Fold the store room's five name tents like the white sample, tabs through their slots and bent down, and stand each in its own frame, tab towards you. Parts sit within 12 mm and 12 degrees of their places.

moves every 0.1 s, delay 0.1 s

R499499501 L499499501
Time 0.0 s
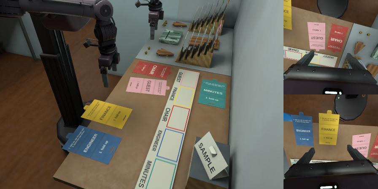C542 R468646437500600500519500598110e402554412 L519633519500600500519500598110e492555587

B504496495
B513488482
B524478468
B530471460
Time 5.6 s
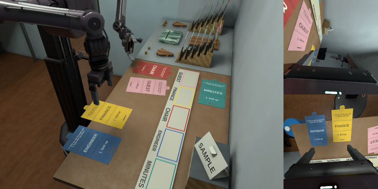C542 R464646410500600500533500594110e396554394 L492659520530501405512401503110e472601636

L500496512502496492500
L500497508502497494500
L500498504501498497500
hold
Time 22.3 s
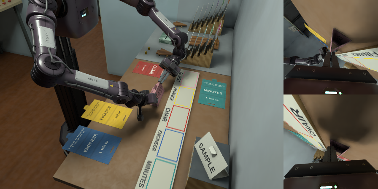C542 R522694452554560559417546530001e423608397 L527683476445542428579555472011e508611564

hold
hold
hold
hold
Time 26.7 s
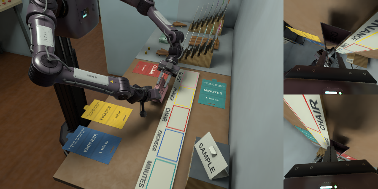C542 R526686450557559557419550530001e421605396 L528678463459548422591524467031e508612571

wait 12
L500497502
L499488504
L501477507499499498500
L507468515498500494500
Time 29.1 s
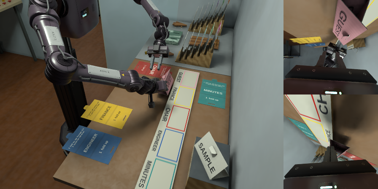C542 R538685468557559558419550529001e437609404 L517664482483548414591475468030e497608611

R525498536 L471500521494500482500
R527499531 L472500521494500482500
R530500525 L472500520493500482500
R533502518500500500500 L472501520493500482500
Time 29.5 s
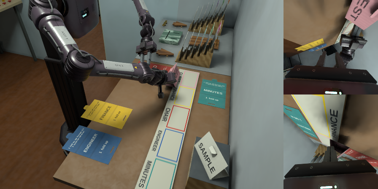C542 R549684482557559558419550529001e446612412 L506664490494543410582451471030e489606621

R536504512 L472501521494500482500
R538505507 L472500521494500482500
R536506505 L471501520494500482500
R529508504 L471501520493501482500
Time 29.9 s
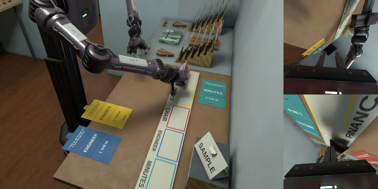C542 R566687488556559558418550529001e459613428 L494665500505535406565428477030e479603630

R520509502 L472500519493501482500
R510508499 L476500516495500485500
R503506498 L482500512496500488500
L489500506
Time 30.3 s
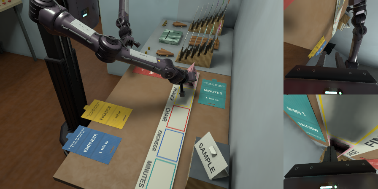C542 R576691490556559558418550529001e467614445 L483665508512524404544412484030e473601635

L496500501499500498500
hold
hold
hold
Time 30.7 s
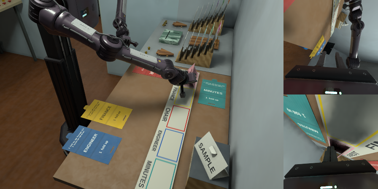C542 R576691489557559558418550529001e468614447 L480665510513520403539409486030e472601635

hold
L499500498
hold
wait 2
R498500499500500500514 L499499499500500500526
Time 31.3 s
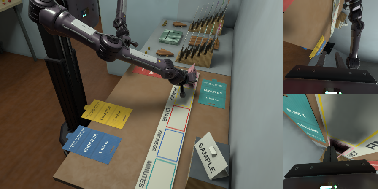C542 R576691489557559558418550529001e468614447 L480665510513520403539409486030e472601635

R498500499500500500509
L499500499
hold
hold
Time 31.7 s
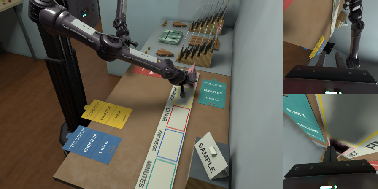C542 R576691489556559558418550529002e468614448 L480665510513520403539409486039e472602635

hold
hold
hold
R495496497498501501500 L499499502501500499500
R491492493494504502500 L502499507501500496500
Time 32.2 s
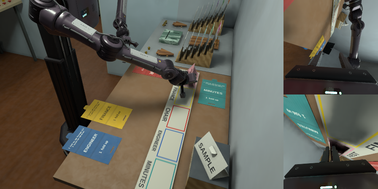C542 R576692489556559557418550529010e467614446 L480665510513520403539409486056e472601635

R487487488490506503500 L504499511502500492500
R484484485487508504500e494483466 L505499515502500490500
R477481490487504504500 L506499518502500489500
R467480501489494503500 L506499519503500489500
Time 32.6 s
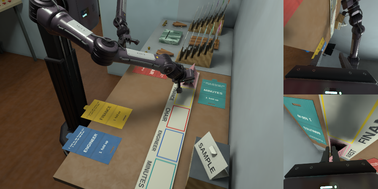C542 R572687484558569544419550529010e464610433 L482665514516521404530406484056e471598637

R460481508491488503500 L506499518503500489500
R456483509491485503500 L507498518502500489500
R453487508491484503500 L507499518503500489500
R452490507492484503500 L506499517503501489500
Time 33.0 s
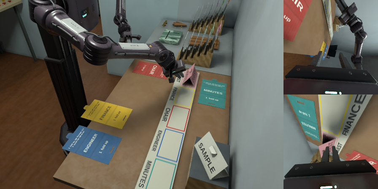C542 R553678487548578539414550506010e459600419 L486665524520522404511403480056e467589640

R451494505492484503500e493484486 L506499518502500489500
R450496504491484504500 L507499518502500488500
R449497504491485504500 L507499518503500488500
R449498504491484503500 L507499518503500489500
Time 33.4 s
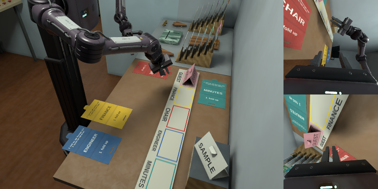C542 R532676489535586538413545479010e455593412 L490664532523522405494403476056e465584641

R449498504491484503500 L506499518502500489500
R449497503491485503500e498486496 L506499518502500489500
R450497504491484503500 L506499518503500489500
R450498504491484504500 L506499518503500489500
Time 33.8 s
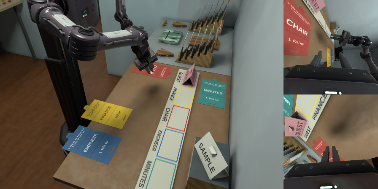C542 R510674490524592532419537454010e453588409 L493664541527521406477407472056e464580642

R449498503491485504500 L507499518503500489500
R449497503491485503500 L507499518502501489500
R450497503491485503500 L505499515502500490500
R450498503491485504500e511491510 L503499511502500492500
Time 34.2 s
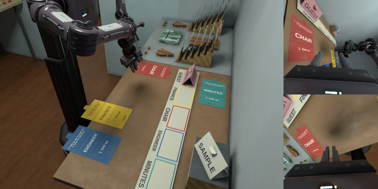C542 R491674492515596524430527434010e453585409 L496664548529521407464412469056e463578642

R450498504491484504500 L502499507501500495500
R450498503491485503500 L501499503
R452499503491485503500
R457504503491485503500e524490530
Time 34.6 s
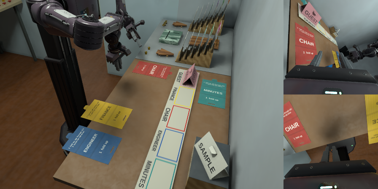C542 R469673494506599513446514417010e459582415 L498664552531520407457416468056e463578642

R468511502492487503500e524489533
R483516500494490502500e516499524
R493514500496494501500
R497507499498497501500
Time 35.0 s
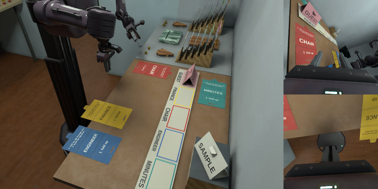C542 R455678495500600501464501407010e468581428 L498664552531520407457416468056e463578642

hold
hold
hold
B500496500
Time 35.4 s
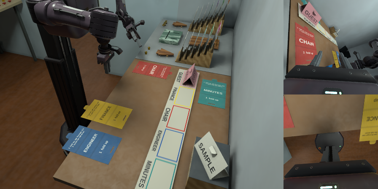C542 R455679494500600500466500406010e469581429 L498664551531520407457416468056e463578642

B498487500
B495474500
B493461500
B492451500
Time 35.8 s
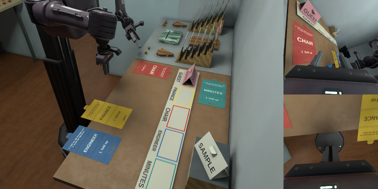C542 R452679488499600499466499406010e463581419 L494664545531519407457415468056e457577633

B491444500
B490441499
B490442500
B490446500
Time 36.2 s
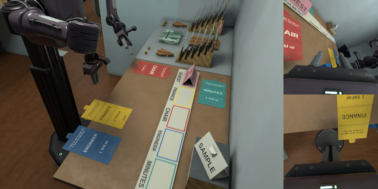C542 R440679468500600500466500406010e454581402 L483664525531520407457416468056e448578616

B492454500
B494464500
B496475500
R501500502500500500500 B498489500
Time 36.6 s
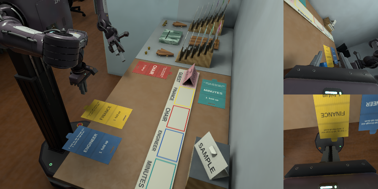C542 R430679449500600500466500406010e444581384 L472664506531520407457416468056e438578597

hold
hold
hold
hold
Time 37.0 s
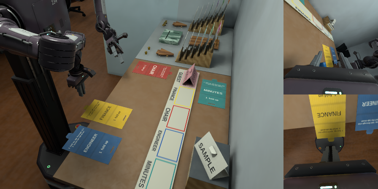C542 R429679447500600500466500406010e442581381 L472664504531520407457416468056e437578595

hold
hold
hold
hold
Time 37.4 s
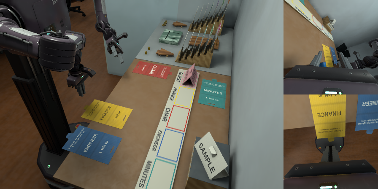C542 R429679447500600500466500406010e442581381 L471664504531520407457416468056e437578595

hold
hold
hold
hold
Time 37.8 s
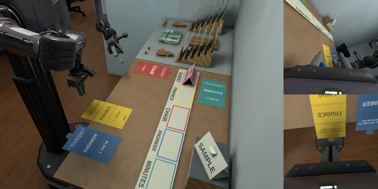C542 R429679447500600500466500406010e442581381 L472664504531520407457416468056e437578595

hold
hold
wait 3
L498499500
hold
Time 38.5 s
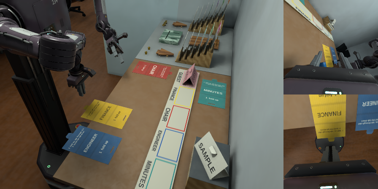C542 R429679447500600500466500406010e442581381 L472664504531520407457416468056e437578595

hold
hold
R499509499500500500539
R499519498
R499525498
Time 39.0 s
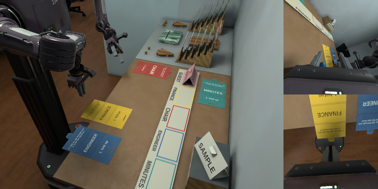C542 R429681447500600500466500406010e442582381 L471664505531520407457416468056e437577595

R499528498
R499527498
R498524499
R498520499
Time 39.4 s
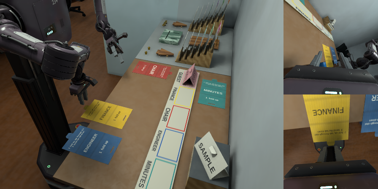C542 R429693447499600500466500406032e442590382 L471664504531520407457416468056e437577595

R499516499
R499512500
R500509499
R504505498
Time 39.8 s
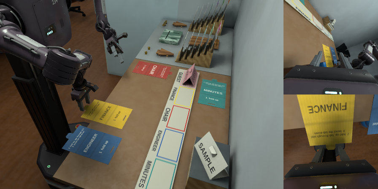C542 R429700447500600500466500406049e441595383 L471664504531520407457416468056e437577595

R507501497
R505499497
hold
hold
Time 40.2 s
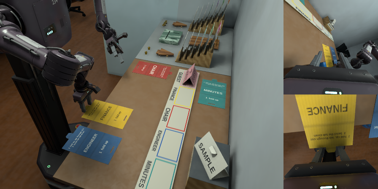C542 R431702446500600500466500406049e441595382 L471664504531520407457416468056e437577595

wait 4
R498500500
hold
hold
hold
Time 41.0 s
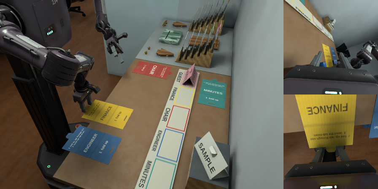C542 R431702446500600500466500406049e441595382 L471664504531520407457416468056e437577595

R499500499500501499460
R499500499500501499460
R499500500500500500460
hold
R499499500500500500460
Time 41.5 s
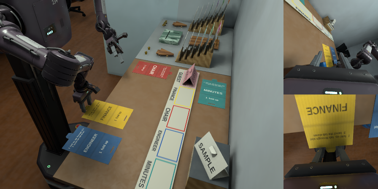C542 R431702446500600500465500406040e441595382 L471664504531520407457416468056e437577595

hold
R500497499499500497500
R500494499497500492500e506497510
R501491501497502492500e507496514
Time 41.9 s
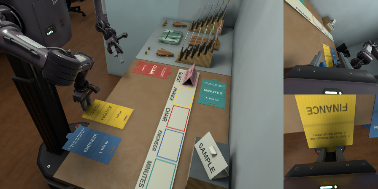C542 R431701446502600499465500406031e441595382 L471664504531520407457416468056e437577595

R503490505498506496500
R505489509498511501500
R508488512498515503500
R510488514499517504500
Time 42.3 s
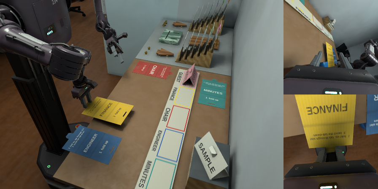C542 R434696449507600494454498411031e445594389 L471664505531520407457416468056e437577595

R511488513499517504500e506494512
R513488512499517504500e507488514
R515488512500517504500e507483515
R515489512500517504500e506483512
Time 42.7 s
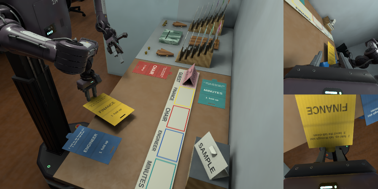C542 R439692454500600492435494424031e447592394 L471664504531520407457416468056e437577595

R516489511501517504500e504485509
R518489510501517504500e502493505
R519489509501517504500e501496503
R519489508501517504500e503490507
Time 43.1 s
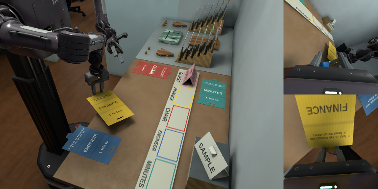C542 R446687459491599494418489444031e449586397 L471664505531520407457416468056e437577595

R520489507501517503500e502488506
R521490506502517503500
R522490505502517504500e500498501
R523491503502517504500e502493503
